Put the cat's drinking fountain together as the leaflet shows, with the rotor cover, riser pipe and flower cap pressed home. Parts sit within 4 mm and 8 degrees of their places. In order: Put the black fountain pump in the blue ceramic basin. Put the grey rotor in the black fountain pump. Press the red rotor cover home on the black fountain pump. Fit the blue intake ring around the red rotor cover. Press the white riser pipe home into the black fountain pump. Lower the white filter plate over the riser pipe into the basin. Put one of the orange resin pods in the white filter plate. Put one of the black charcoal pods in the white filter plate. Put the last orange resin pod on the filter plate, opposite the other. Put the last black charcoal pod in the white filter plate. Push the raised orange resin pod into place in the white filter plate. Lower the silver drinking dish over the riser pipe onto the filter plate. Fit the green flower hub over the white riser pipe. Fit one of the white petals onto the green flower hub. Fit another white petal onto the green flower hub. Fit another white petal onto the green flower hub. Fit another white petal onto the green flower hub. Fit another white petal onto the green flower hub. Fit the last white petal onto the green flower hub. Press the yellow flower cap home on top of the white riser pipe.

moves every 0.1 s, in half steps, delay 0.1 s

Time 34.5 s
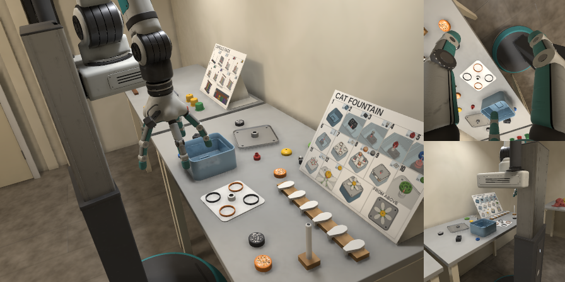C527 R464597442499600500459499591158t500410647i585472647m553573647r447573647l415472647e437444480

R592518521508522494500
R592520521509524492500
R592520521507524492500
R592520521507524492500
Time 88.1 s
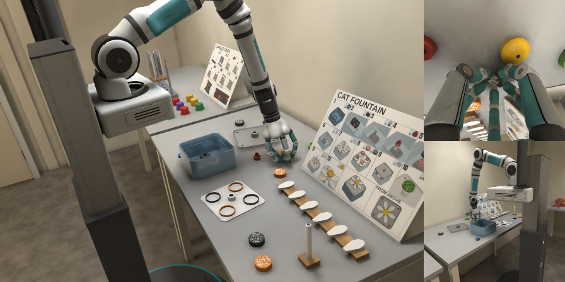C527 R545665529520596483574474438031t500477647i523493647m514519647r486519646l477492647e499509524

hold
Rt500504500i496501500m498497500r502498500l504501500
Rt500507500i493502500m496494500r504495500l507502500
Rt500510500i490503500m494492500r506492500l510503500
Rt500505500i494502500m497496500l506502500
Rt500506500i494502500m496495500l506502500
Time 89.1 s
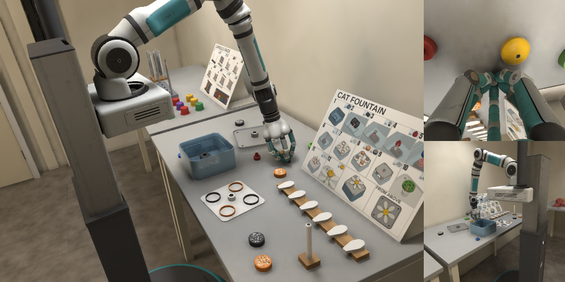C527 R545665529520596483574474438012t500487647i513496647m509511647r490511647l487496647e499509524

Rm495495496r504495497l506502497
Ri493502496m495495496r505495496l507502496
Rt500505497i492502495m494494495r504495496l509502495
Rt500506497i491503495m494493495r505494496l510503495
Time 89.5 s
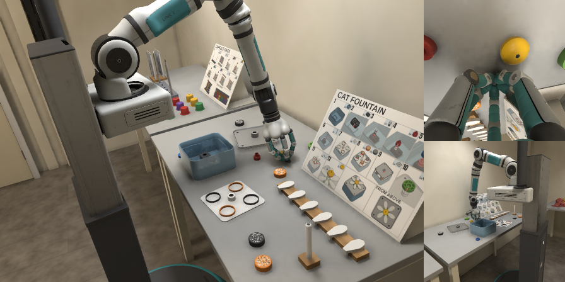C527 R545665529520596483574474438008t500488646i511497645m508510645r493509644l488497645e499509524

R499500497t500507496i490503494r505493496l510503494
R499496497m494493495
R499492497t500506497l510503494
R499488497t500504498i492502495m495495496r502496497l508502495
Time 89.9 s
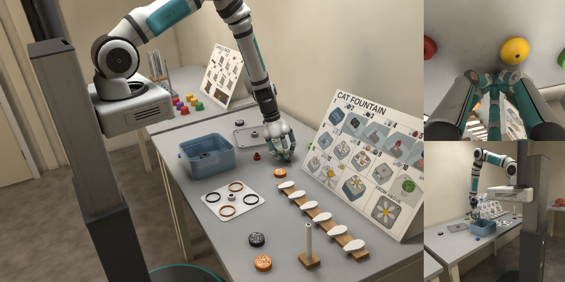C527 R545664529520596483574474438005t500489645i511497645m507509645r495508643l488497645e499508524

R499484497t500502499i494502496m496496497r501498498l507501496
R499480497r501498499
R499478497i493502497
R498478499
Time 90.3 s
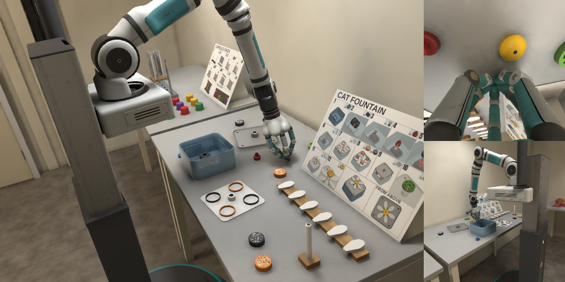C527 R545661529520596483574474438006t500489645i512497645m507509645r494508644l488497645e498505524

R498484499
Ri493502496
hold
hold
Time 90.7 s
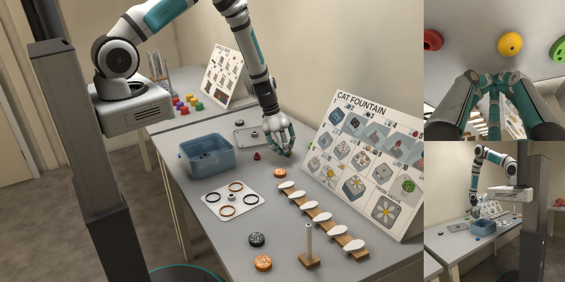C527 R545658529520596483574474438006t500489645i511497646m507509645r494508644l488497646e497504523

Rt500497500i502499500m501502500r498502500l498499500
hold
Rt500496500m501502500l498499500
Rt500496500i502500500m501502500r499502500l498499500
Rt500496500i502499500m501502500r499502500l498499500
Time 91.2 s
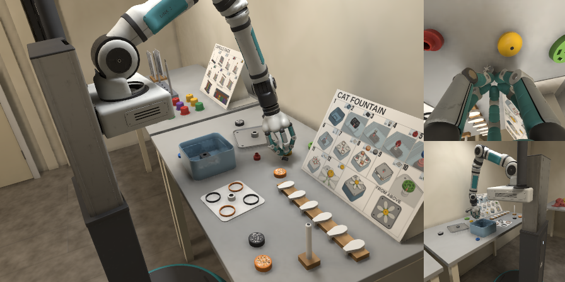C527 R545658529520596483574474438011t500486645i513496646m508511645r493510644l486496646e497504523

Rt500496500i502499500m501502500r499502500l498499500
Rt500495501i502499500m501502500r499502500l498499500
Rt500494502i502499500m502502500r498502500l498499500
Ri502499500l498499500
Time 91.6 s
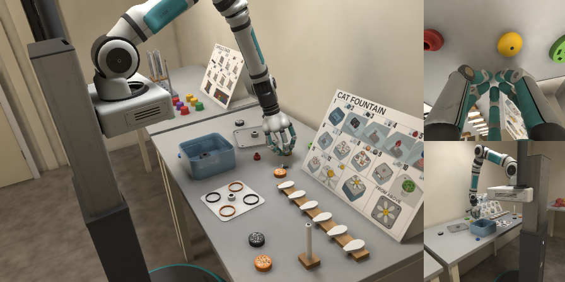C527 R545658529520596483574474438018t500480645i515495646m509513645r491512644l484495645e497504523

Rt500497501i502499500m502502500r498502500l497499500
Ri502499500m501502500r499502500
Ri502500500m501502500r499502500l497499501
R499498496502500501500i506498501m503505502r496506503l495499501
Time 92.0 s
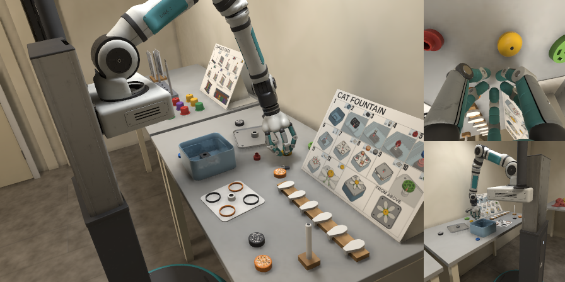C527 R545658529520596483574474438024t500476647i517494646m511515645r490514644l481494645e497504523

R498492487504500506500t500496500i509497501m505507502r494508503l493498501
R499488479507500511500t500493500i511497501m506509502r493509503l491497501
R498484472511500512500t500490500i511497500m507509501r493509501l489497500
R498482466514500515500m505507500r495507500
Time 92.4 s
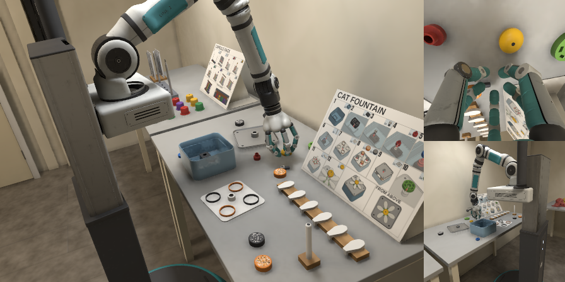C527 R545657527516598486575478437038t500472647i525492646m515522646r484521646l475492647e497502520

R498480466513500517500i505498500l495498500
R497482470512498514500
R498486474511498512500
R498488480509500511500
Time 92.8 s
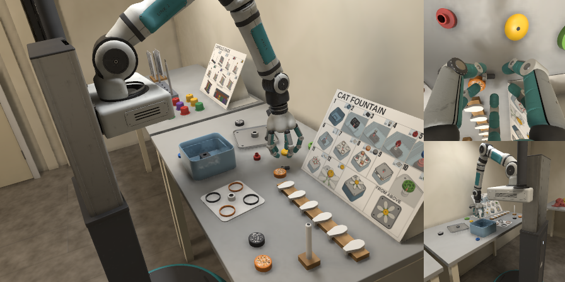C527 R544653520504600496577494436054t500465647i533489646m520528646r479528646l467489647e499499510

R498490487506500508500
hold
hold
hold
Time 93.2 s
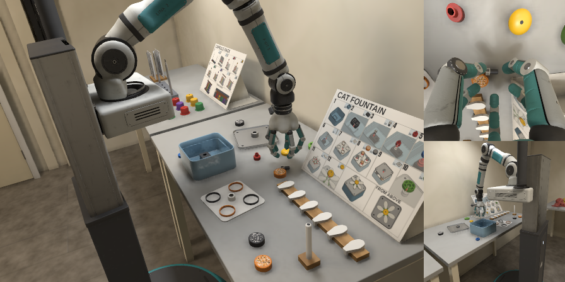C527 R544652518500600500577500436054t500465647i533489646m520528646r479528646l467489647e499498508

hold
hold
R498500499
hold
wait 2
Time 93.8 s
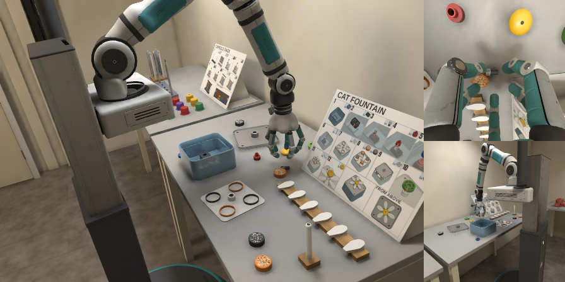C527 R544652518500600499577500436054t500465647i533489646m520528646r479528646l467489647e499498508

Rt500491500i506498500m499498500r501498500l493498501
Rl492498502
Rt500492499i506498500l492498501
Ri507498500r501499500l493498500
Rt500499500i507498500l493498500
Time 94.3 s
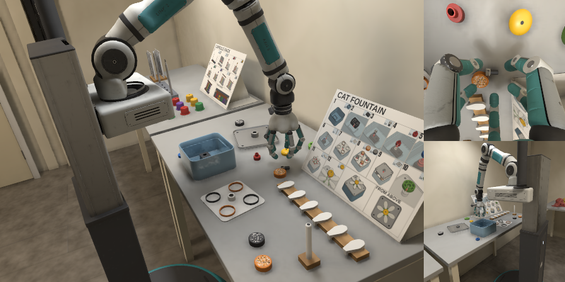C527 R544652518500600499577500436057t500456646i539487646m520527646r480527646l459487648e499498508

Ri507498500l493498500
Ri506498500l493497500
Rl493497500
Rl493498500
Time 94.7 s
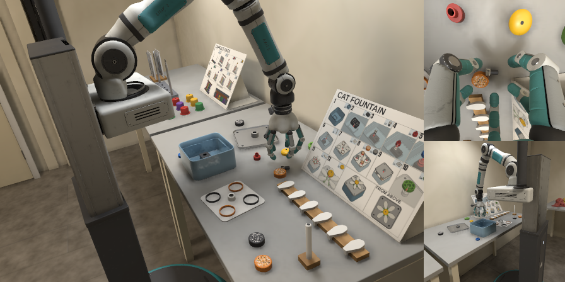C527 R544652518500600499577500436057t500455647i547485647m519527646r481526646l451484648e499498508

Rl493498499
Rl494498499
Rl494498499
hold
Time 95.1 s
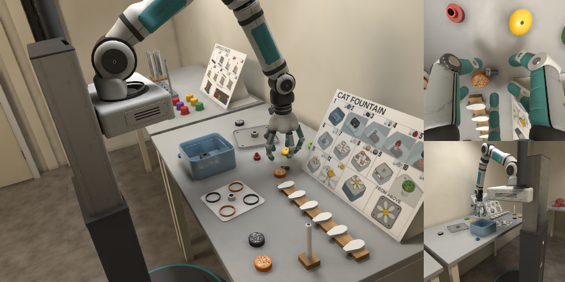C527 R544652518500600499577500436057t500455647i548484647m519527646r481526646l443482647e499498508

R496498499500494500500
R497500497500490500500
R495502496503484499500
R495502496503480499500
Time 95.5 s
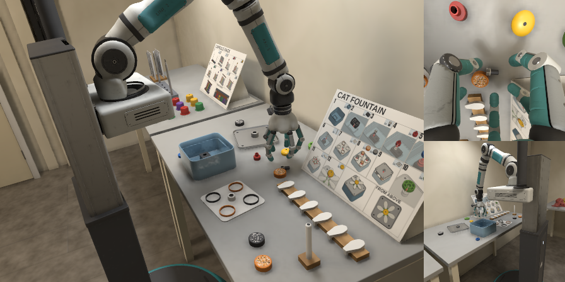C527 R544652518500600500581500442057t500455647i548484647m519527646r481526646l441481647e499498507

R495502496500478500500
R496502494500478500500
R493502496500478500500l499500500
R493502496500478500500
